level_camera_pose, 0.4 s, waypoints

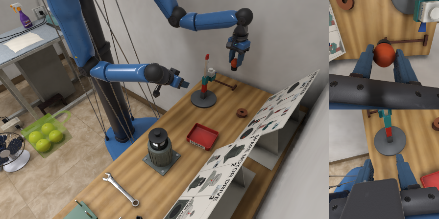R 35 638 776, 51 68 53, 72 0 -69, 45. L 311 625 901, 1 100 0, -58 1 82, 39. Base. Camera 855, -6 72 69, 100 8 0
R509659444551568553572500431045 L578656475501600500442501582039 B500500500

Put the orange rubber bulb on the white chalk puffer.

R522664452549567556575500434045 L569655480500600500412500547001
